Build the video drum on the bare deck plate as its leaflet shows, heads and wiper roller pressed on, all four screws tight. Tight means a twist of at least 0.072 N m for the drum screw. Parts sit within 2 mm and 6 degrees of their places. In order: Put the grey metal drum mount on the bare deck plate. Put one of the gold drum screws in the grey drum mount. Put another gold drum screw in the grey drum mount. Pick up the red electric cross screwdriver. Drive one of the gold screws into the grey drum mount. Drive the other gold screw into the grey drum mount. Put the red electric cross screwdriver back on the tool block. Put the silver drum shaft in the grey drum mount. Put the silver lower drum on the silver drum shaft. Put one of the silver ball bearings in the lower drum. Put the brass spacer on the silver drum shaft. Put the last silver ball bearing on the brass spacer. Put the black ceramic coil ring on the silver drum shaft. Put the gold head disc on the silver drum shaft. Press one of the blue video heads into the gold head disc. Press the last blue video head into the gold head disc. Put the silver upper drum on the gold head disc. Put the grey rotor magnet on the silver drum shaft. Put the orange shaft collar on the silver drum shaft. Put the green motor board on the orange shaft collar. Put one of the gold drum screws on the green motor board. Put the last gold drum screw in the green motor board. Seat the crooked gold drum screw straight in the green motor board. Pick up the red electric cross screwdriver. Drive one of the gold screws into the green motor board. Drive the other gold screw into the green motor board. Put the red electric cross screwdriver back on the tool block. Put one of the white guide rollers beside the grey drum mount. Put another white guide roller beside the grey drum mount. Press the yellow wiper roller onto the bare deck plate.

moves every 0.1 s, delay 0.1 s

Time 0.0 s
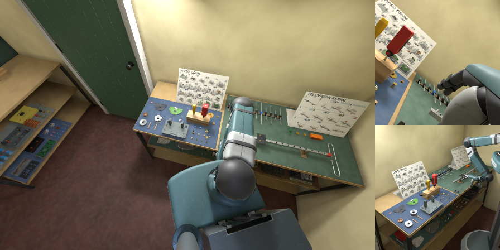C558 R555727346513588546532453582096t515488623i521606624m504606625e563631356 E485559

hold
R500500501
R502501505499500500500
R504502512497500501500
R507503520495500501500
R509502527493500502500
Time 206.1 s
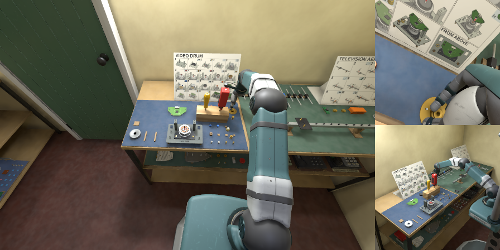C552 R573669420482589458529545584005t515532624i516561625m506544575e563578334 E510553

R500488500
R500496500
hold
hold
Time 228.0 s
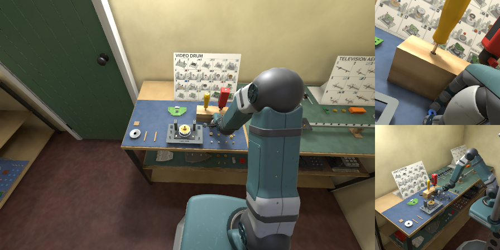C552 R538676389476596517527489596000t515536624i516558625m507544571e547549314 E510553

Rm500500497
R500499500
R500495500m500500497
R500490500
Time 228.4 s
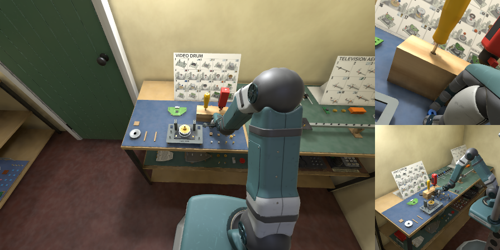C552 R538675389476596517527489596000t515536624i516558625m507544567e547549314 E510553

R499483499t502510497m500500497
R497476498
R491468495500498500500m500501497
R483462493500496500500
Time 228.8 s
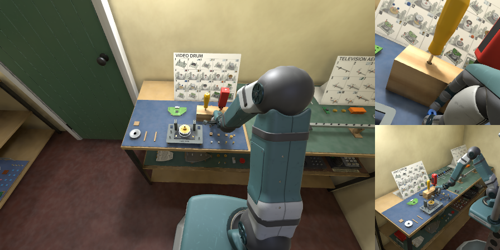C552 R537667388476596517526489596000t515536624i516558625m507544564e547543306 E510553

R474461489499494500500
R467465485499492500500
R460473483500491500500
R457482481500490500500
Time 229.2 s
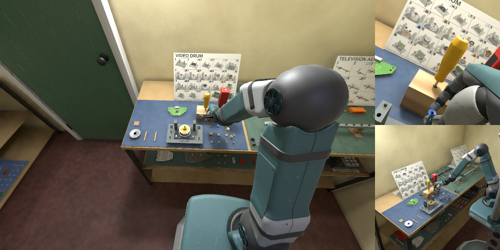C552 R525651383475596515517489598001t515536624i516558625m507545562e544535292 E510553

R458496482500490500500
R462508484500491500500
R473517489499494501500
R485520494499497501500
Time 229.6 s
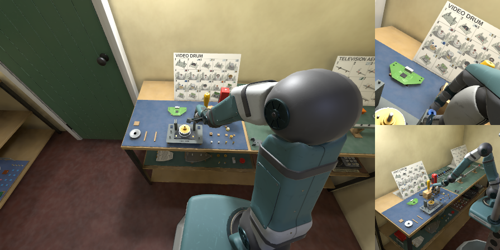C552 R510651376473596511504489599001t515536624i516558625m507545562e540535291 E510553

R493519497
R497515499
R499508500
hold
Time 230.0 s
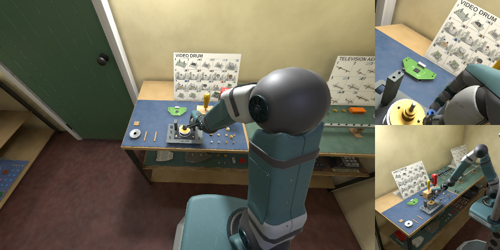C552 R507658375473596510502490599001t515536624i516558625m507545562e538538296 E510553

hold
R499501499
R498502499498500501500
R498502499497501501500
R498501499497501501500
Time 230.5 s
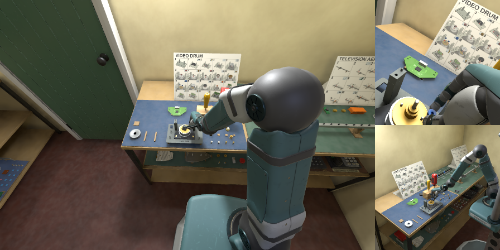C552 R506659375472596509503492600001t515536624i516558625m507545562e538538296 E510553

R497501499498501501500
R498502499498501501500
R498502499497501500500
R498501499497501500500
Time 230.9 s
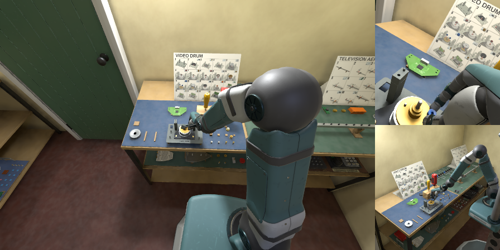C552 R505660374471596506505495600001t515536624i516558625m507545562e537538296 E510553

R498501499
R498501499499500500500
R499502500
R500502500
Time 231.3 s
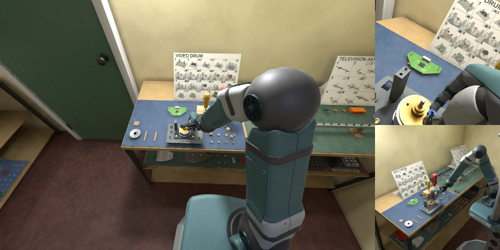C552 R505660374471596503505498600001t515536624i516558625m507545562e537538297 E510553

R500503500
R500503500
hold
hold
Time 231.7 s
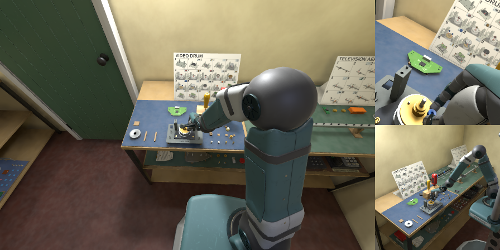C552 R505661374471596503505498600001t515536624i516558625m507545562e537539297 E510553

Rt502519493i503482493m500499502
R500502500m500499501
Rt501506498i501494498m500501500
Rt500498500i500502500m500501499
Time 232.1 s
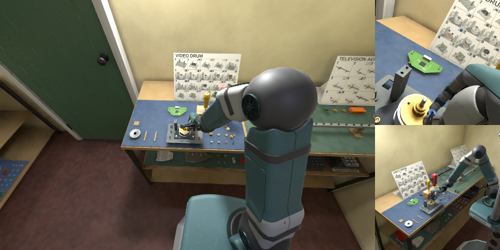C552 R505661374471596503505498600000t516536624i516558625m507545563e537539297 E510553

Rt500496500i500504500
Rt500496500
hold
Rt500496501
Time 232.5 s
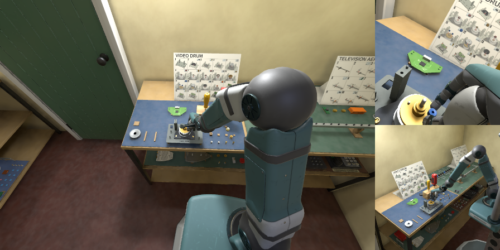C552 R505661374471596503505498600004t516535623i516562625m507545563e537539297 E510553

Rt500496501
Rt500495501
hold
Rt499495501
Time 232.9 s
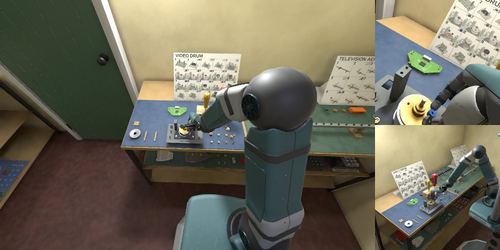C552 R505661374471596503505498600005t516533623i516562625m507545563e537539297 E510553

Rt499495501
R500500499
R500496499t499495501
R500492500t499502501i500497501m499498512
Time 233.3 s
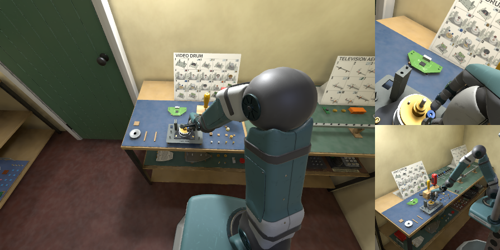C552 R505660374471596503505498600009t515529624i516562625m507545563e537538296 E510553

R500493500t500505500
R500497501t500506500i500495500
Rt500506500i500493500
R500501501t500505500i501493500
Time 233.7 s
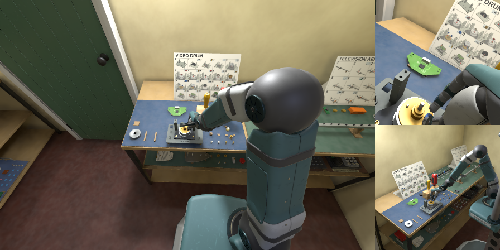C552 R505659374471596503505498600000t515535625i516557626m506543574e537538295 E510553

R501502500t500505500i501493499
R501504500t500506500
R500504500t500503499
R500504500t500506498i501494498m500500499
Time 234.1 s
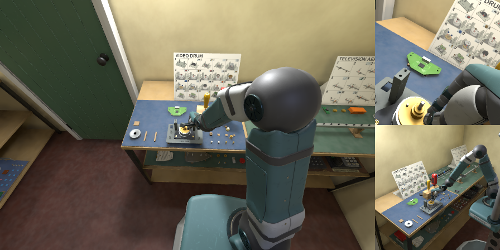C552 R505660374471596504505498600000t515539625i517552626m506543574e537538296 E510553

Rt501509497i502490497m500500497
R500504500t501511496i502488496
Rm500500497
Rm500500497
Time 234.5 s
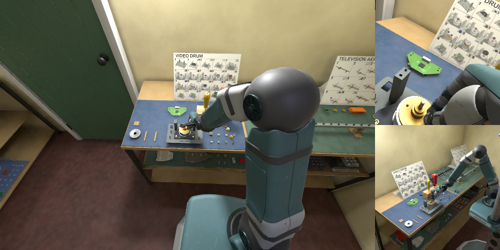C552 R504660374471596504505498600000t516540624i517550625m506543571e537538297 E510553

Rt500508498i501494498m500500497
Rm500500497
R500502500t500511497i501492497
R500496500t501518493i503484493
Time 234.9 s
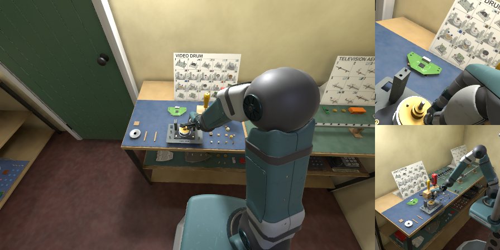C552 R504660374471596504505498600000t515540625i517550625m506544568e537538296 E510553

R500488500t502523490i504478490
R503479501500501501500t502514494i503488494m500500502
R508474502500503501500t501498498i499506500m500500505
R522475506501506501500t501489500i498516501m500500506
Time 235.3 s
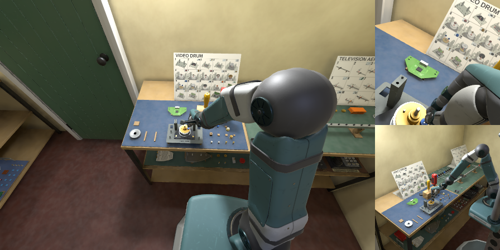C552 R506652375470595504507498600000t515541624i519551625m506543570e539535290 E510553

R536482510502509501500t500488501i497513500
R546496512502511501500i498509500
R549509513502512500500m500500501
R548518513502511500500i499501500
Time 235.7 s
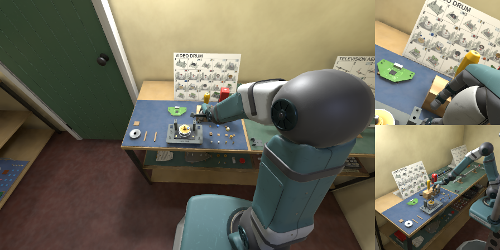C552 R523649379470595511522496597009t515530624i516564625m506543574e545534289 E510553

R547523512502511500500
R546527511502511501500
R544528511502511501500
R538527510502509500500
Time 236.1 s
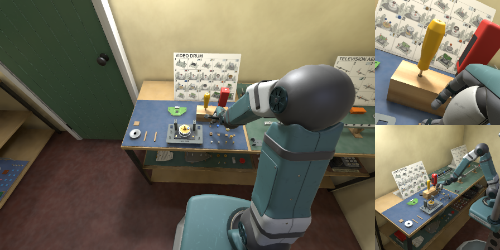C552 R541660384471594518538494592010t515529625i515564625m506543574e549539300 E510553

R531524507502506500500
R521519504501504499500
R513513502501502500500
R506507501
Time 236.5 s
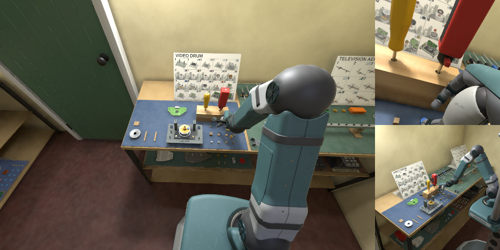C552 R550668386473594522544492590010t515529625i515564625m506543574e553544307 E510553

hold
R501500500500500500500
hold
R500501501
R498505502
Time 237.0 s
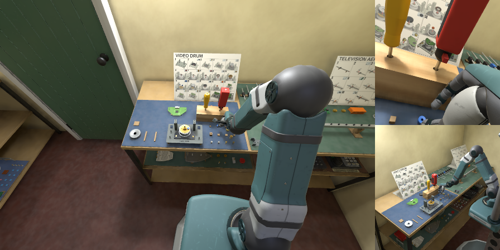C552 R551669387473594522544492589010t515529625i515564625m506543574e553544308 E510553

R497508503500499500500
R497509503
R497509503
R498509502
